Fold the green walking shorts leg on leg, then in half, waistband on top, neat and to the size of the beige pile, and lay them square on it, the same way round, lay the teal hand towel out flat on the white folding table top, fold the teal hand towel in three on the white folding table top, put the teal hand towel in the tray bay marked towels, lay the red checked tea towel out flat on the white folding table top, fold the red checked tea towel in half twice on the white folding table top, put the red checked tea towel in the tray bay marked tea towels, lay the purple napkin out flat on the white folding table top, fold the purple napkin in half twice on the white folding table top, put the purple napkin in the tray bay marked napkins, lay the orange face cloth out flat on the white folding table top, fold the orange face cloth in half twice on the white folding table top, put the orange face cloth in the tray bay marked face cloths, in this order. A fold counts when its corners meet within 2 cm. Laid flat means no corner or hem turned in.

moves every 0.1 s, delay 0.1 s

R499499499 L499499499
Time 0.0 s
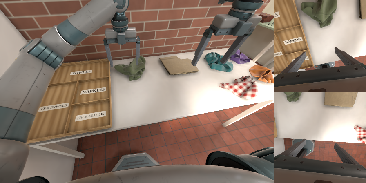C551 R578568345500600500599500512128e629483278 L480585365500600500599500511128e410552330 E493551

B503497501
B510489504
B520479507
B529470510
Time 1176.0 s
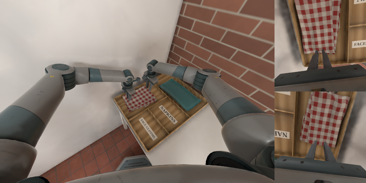C551 R525678398497600504442496581030e584589337 L480678370498600503558504419010e415576328 E493551

R523510471 L508508468498502498497e497506498
R518512476498501499500 L507510471498502498500
R513513482498501499500 L506512473498502498495
R508515488498501499500 L506515477
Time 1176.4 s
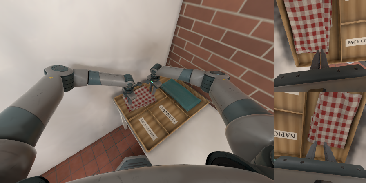C551 R531681390499600502443498582030e593589334 L482681361499600502556502417000e413577328 E493551

R504517492498501499500 L505519480498501499500
R502521495 L504524484
R500522497 L503527488
R500520498 L501526491
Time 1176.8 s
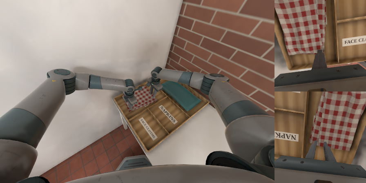C551 R533688388500600500444500583030e593593332 L484688355500600500556500417000e413583326 E493551

R500517498 L500521494
L499513497
R500505499
L499502498
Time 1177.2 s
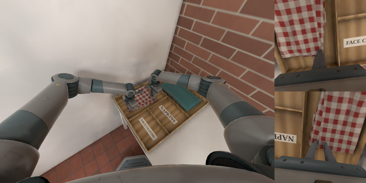C551 R533693387500600500444500583030e591595332 L485693354500600500555500417000e414586325 E493551

hold
hold
R499499499500500500497
R499499499500500500495
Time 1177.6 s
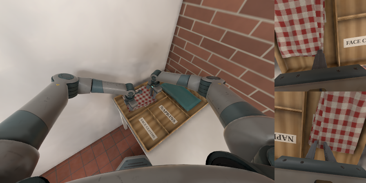C551 R533693388500600500444500583029e591596332 L484693354500600500555500417000e414586326 E493551

R499498500
R498498500500500500496
R498498501
R498498501500500500495
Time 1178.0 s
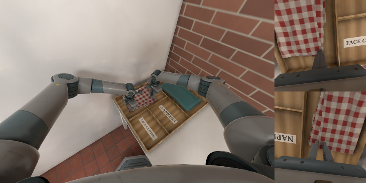C551 R533693388500600500444500583021e591596332 L484693354500600500555500417000e414586326 E493551

hold
R498499501500500500496
R498499502
hold
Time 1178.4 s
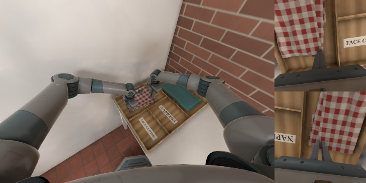C551 R532693388500600500444500583012e590596332 L484693354500600500555500417000e414586326 E493551

hold
hold
hold
R499498500500500500497
R499498500500500500492
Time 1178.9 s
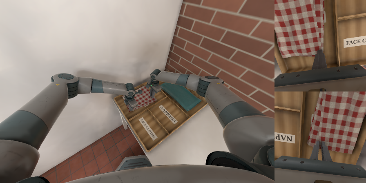C551 R532693389500600500444500583009e590596333 L484693354500600500555500417000e414586326 E493551

R498498501500500500497
R499502501500500499495
R498501501
hold
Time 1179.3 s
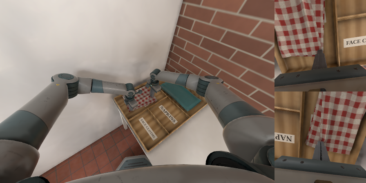C551 R532692389500600499444500583002e589596333 L485693354500600500555500417000e414586326 E493551

R499501501
hold
hold
hold
R499497500502500501500
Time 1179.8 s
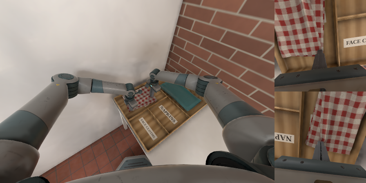C551 R531692390500600499444501583002e588596334 L485693354500600500555500417000e414586326 E493551

R499492500503500502500
R498487499504501503500
R497481499505501503500
R496478499506500503500
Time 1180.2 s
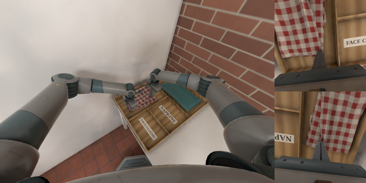C551 R531690390498600502444497583002e590595333 L485693354500600500555500417000e414586325 E493551

R496476499506500504500
R495476499507500505500
R495477499507500505500e518490496
R497480497508500505500
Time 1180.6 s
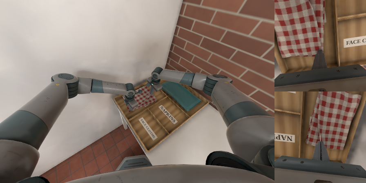C551 R530682390493599510445488583002e598592331 L484693354500600500555500417000e414586325 E493551

R499484495508500505500
R503489490508500506500
R506493486507500506500
R507497486506500505500
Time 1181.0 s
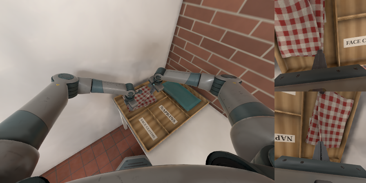C551 R530678388488597519446478581002e606590328 L485693354500600500555500417000e414586325 E493551

R506499488505500503500
R503500492503500502500
hold
hold
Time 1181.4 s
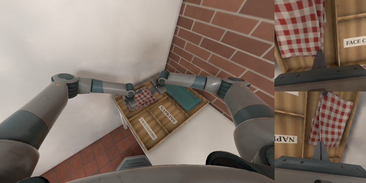C551 R532678385485596523447473580002e611591324 L484693354500600500555500417000e414586326 E493551

R500499499
hold
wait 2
R500502498501500501500
R501505497502500501500
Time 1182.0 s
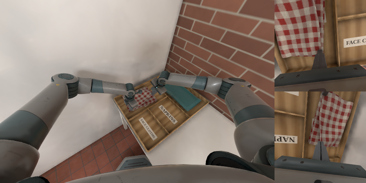C551 R532678385485596523447472580002e611591324 L484693354500600500555500417000e414586326 E493551

R502510495504500502500
R503512493505500503500
R503514493505500503500
R504514493505500503500
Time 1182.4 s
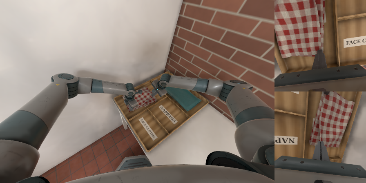C551 R533682383482595527447468579002e614594321 L484693354500600500555500417000e414586326 E493551

R504515494504500503500
R504515495503500502500
R503512496503500502500
R502509497
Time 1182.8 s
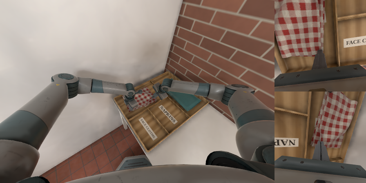C551 R534686382480593530448464578002e615596319 L484693354500600500555500417000e414586326 E493551

hold
R500502498
hold
hold
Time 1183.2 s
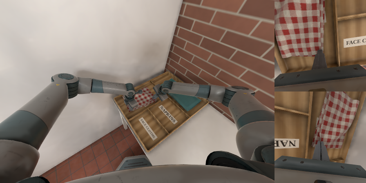C551 R535688382479593531449463577002e616598317 L484693354500600500555500417000e414586326 E493551

hold
R502498496500500500514
R505496493499500499524
R506494491495500496500
R505491491490500493500
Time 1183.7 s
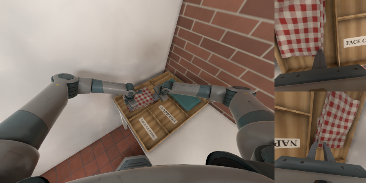C551 R536688380480593530448464578026e617597317 L484693354500600500555500417000e414586326 E493551

R503485494486500491500
R500480497484500489500
R498477500486499490500
R496479501488499492500
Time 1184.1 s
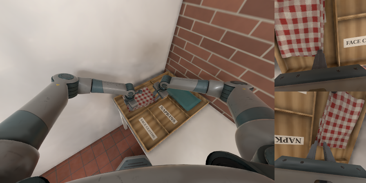C551 R537684379488598518446479582026e614593321 L484693354500600500555500417000e414586326 E493551

R497485501492500495500
hold
hold
hold
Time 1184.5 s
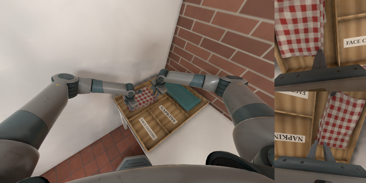C551 R536680380494599509445489583026e608590327 L484693354500600500555500417000e414586326 E493551

hold
L499495498
L499488498500500500514e500491503
L499480499500500500507
L498473502500500500515
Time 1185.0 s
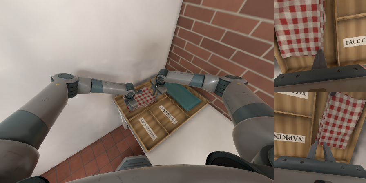C551 R536680380494599509445489583026e608590327 L484693353500600500555500417000e414586326 E493551

L497471507
L495471513500500500505
L494476517
L493483517
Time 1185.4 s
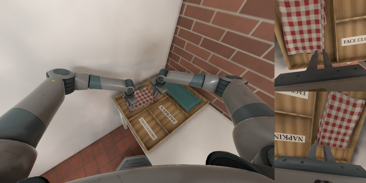C551 R536680380494599509445489583026e608590327 L484684355500600500555500417020e412580327 E493551

L495489512
hold
hold
hold
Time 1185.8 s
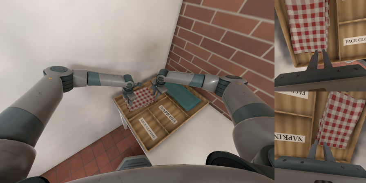C551 R536680379494599509445489583026e608590327 L482680360500600500555500417020e412578327 E493551

hold
R499504501499500499500
R498509503497500498505
R497516504495500496500
